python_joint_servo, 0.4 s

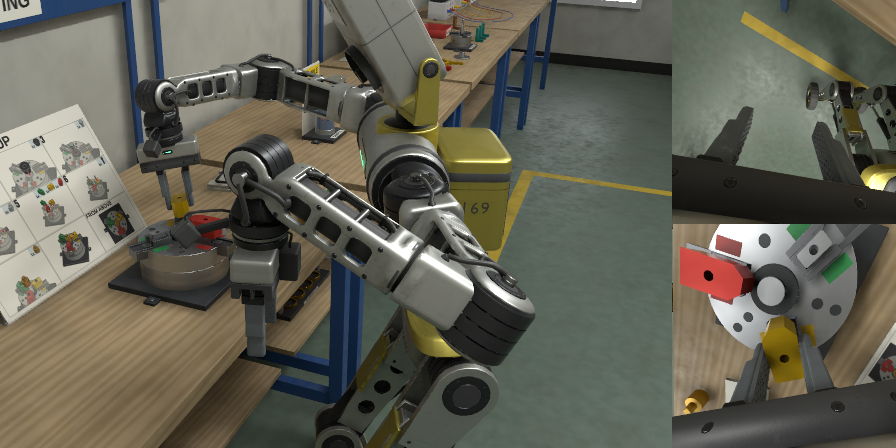R joints 98 39 -91 91 -75 96 137, 452 -165 134, -15 6 -99, 98 12 -14, 30. L joints 84 99 -54 122 108 -115 19, 260 420 222, 0 0 -100, -13 -99 0, 62. Torso joints 394. Base. Camera 210 1190 725, -4 -90 -43, -100 4 2
right.servo_j([1.702, 0.678, -1.587, 1.593, -1.312, 1.679, 2.384])
right.gripper.move(0.030)
left.servo_j([1.470, 1.730, -0.940, 2.121, 1.882, -2.007, 0.331])
left.gripper.move(0.062)
torso.move(0.394)
base.move(0.000, 0.000, 0.000)

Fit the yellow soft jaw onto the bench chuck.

right.servo_j([1.693, 0.684, -1.589, 1.615, -1.320, 1.662, 2.396])
right.gripper.move(0.000)
